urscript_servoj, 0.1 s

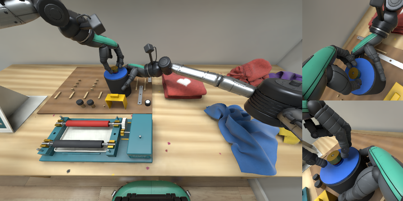R joints 92 23 -87 76 134 -30 12, 575 148 76, -45 77 -45, 87 50 0, 95, tips 15 -10 123, 21 100 126, 4 99 126, -12 97 122, -28 94 107. L joints 125 57 -97 109 87 -62 27, 569 149 148, -1 0 -100, -88 47 1, 33, tips 16 -22 124, 24 -70 125, 6 -71 125, -10 -42 56, -22 -42 51. Torso joints 143. Base. Head 0 34. Camera 201 0 374, 65 0 -76, 0 -100 0
servoj([1.6042, 0.3959, -1.5161, 1.3293, 2.3323, -0.5274, 0.2084]) # right
rq_move(3) # right
set_thumb([0.015, -0.010, 0.123]) # right
set_index([0.021, 0.100, 0.126]) # right
set_middle([0.004, 0.099, 0.126]) # right
set_ring([-0.012, 0.097, 0.122]) # right
set_little([-0.028, 0.094, 0.107]) # right
servoj([2.1798, 0.9884, -1.6969, 1.8941, 1.5219, -1.0832, 0.4775]) # left
rq_move(167) # left
set_thumb([0.016, -0.022, 0.124]) # left
set_index([0.024, -0.070, 0.125]) # left
set_middle([0.006, -0.071, 0.125]) # left
set_ring([-0.010, -0.042, 0.056]) # left
set_little([-0.022, -0.042, 0.051]) # left
set_torso([0.143])
set_base([0.000, 0.000, 0.0000])
set_head([0.0015, 0.5996])

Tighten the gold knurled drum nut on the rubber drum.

servoj([1.6068, 0.3972, -1.5186, 1.3336, 2.3302, -0.5233, 0.2117]) # right
rq_move(42) # right
set_thumb([0.014, 0.029, 0.123]) # right
set_index([0.021, 0.071, 0.129]) # right
set_middle([0.005, 0.077, 0.125]) # right
set_ring([-0.012, 0.090, 0.123]) # right
servoj([2.2467, 0.8948, -1.7535, 1.9529, 1.2901, -1.3001, 1.1221]) # left
rq_move(161) # left
set_thumb([0.015, -0.022, 0.124]) # left
set_index([0.024, -0.072, 0.125]) # left
set_middle([0.006, -0.072, 0.125]) # left
set_ring([-0.010, -0.041, 0.061]) # left
set_little([-0.022, -0.041, 0.054]) # left
set_base([0.000, 0.000, 0.0005])
